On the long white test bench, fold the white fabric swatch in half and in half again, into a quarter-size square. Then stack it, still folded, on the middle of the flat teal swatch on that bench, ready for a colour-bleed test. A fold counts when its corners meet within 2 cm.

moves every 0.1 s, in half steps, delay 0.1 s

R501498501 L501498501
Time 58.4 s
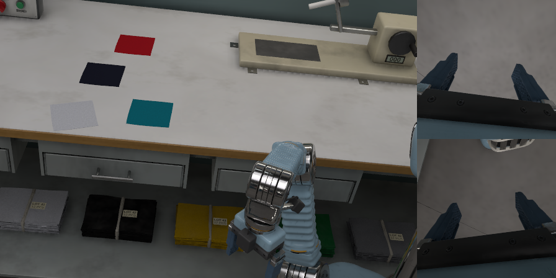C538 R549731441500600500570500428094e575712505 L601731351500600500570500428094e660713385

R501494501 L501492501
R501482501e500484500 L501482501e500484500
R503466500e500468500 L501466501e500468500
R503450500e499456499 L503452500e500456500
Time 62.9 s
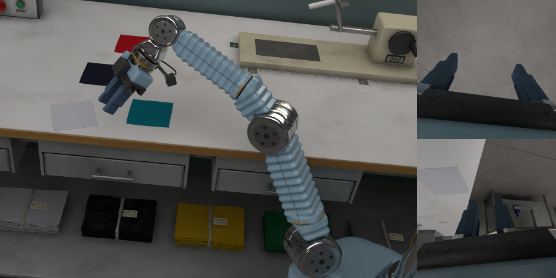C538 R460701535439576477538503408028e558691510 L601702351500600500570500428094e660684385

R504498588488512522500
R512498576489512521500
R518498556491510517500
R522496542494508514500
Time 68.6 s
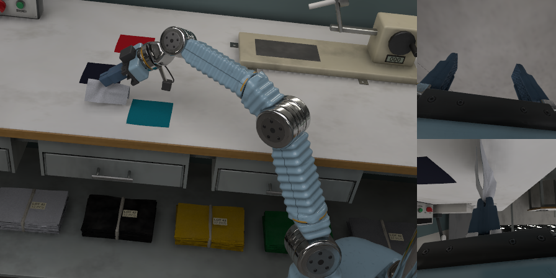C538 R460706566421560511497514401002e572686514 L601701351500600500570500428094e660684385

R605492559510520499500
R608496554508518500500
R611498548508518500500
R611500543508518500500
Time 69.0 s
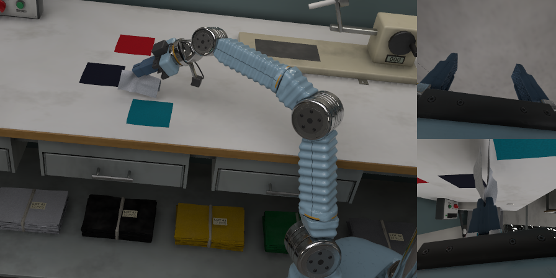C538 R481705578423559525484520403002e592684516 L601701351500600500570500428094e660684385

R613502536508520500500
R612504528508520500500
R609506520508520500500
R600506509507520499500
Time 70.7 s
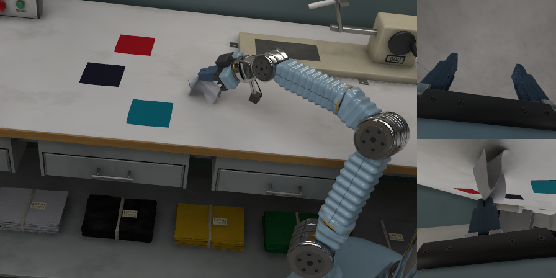C538 R519709584433553552458531414002e617682499 L601702351500600500570500428094e660684385

R501504477497496500500
R501512453494494500500
R500516438493492501500
R500516438493492501500
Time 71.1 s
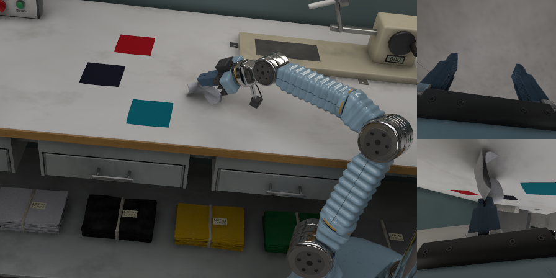C538 R519711575431555547462528412002e620683497 L601702351500600500570500428094e660684385

R500516438493492501500
R499514439492490500500
R500514449486482499500
R499514463479474500500
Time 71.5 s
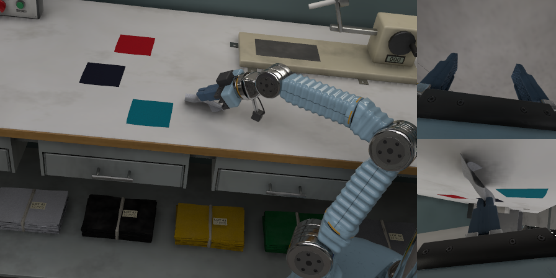C538 R519715564427558537470521407002e626685495 L601702351500600500570500428094e660684385

R500514470474468502500
R500516473474466502500
R501520475476468500500
R500520479476470500500
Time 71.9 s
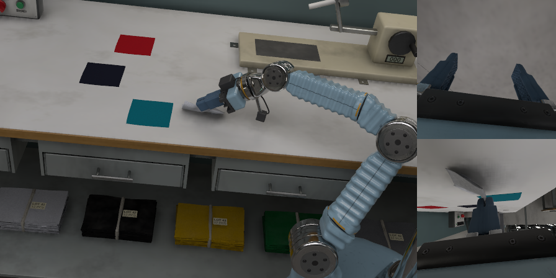C538 R519718559422561513489507401002e632690510 L601702351500600500570500428094e660684385

R501514486484480501500
R500504494
hold
hold
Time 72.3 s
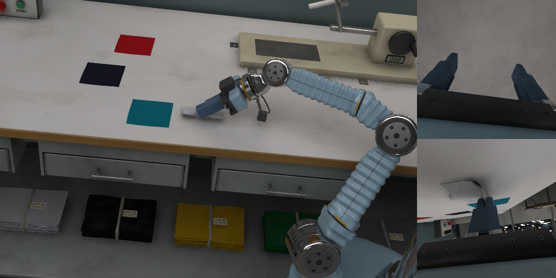C538 R518720557421561502498500400002e633693516 L601702351500600500570500428094e660684385

hold
R501498501500500500522
hold
hold
hold
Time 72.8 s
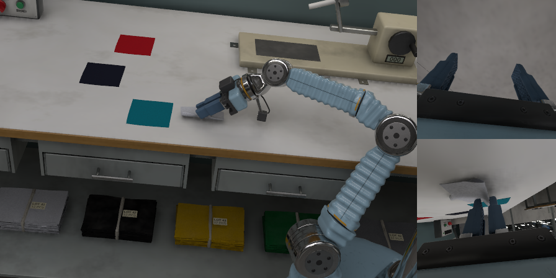C538 R519720557421561501498500400024e633693516 L601702351500600500570500428094e660684385

R503492500497504494500
R501484501494510481500
R501478501490516471500
R500478503488518465500
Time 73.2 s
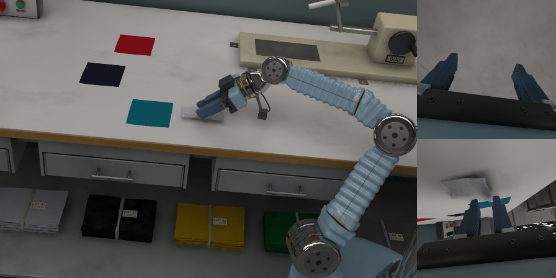C538 R519718557428570504492497400024e627689512 L601702351500600500570500428094e660684385

R503480506486518467518
R504482507487518468500
R505482509487518468500
R505486512489518467500
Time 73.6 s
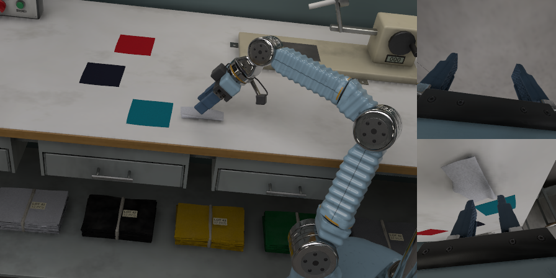C538 R519715559446584505478491403042e613683509 L601702351500600500570500428094e660684385

R505488514489518467500
R505490514487518468500
R506492516486518467500
R509494519486518467500
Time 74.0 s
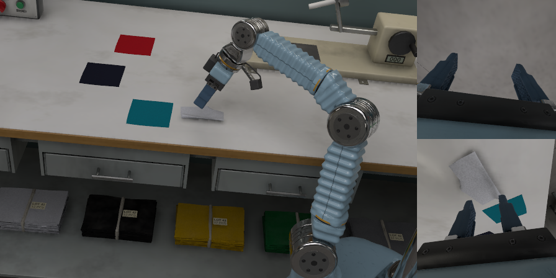C538 R520713561465593503466490407042e597682510 L601702351500600500570500428094e660684385

R508496515484536474500
R505496509481568488500
R503498503479596498500
R503498500479606500500
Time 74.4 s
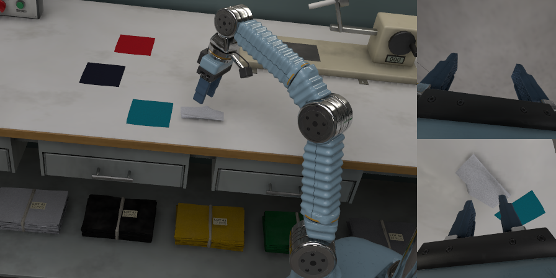C538 R521713563479598500428485432042e587682511 L601702351500600500570500428094e660684385

R503498500476606500500
R503496500476608500500
R503496500482586500500
R503496500490546501500
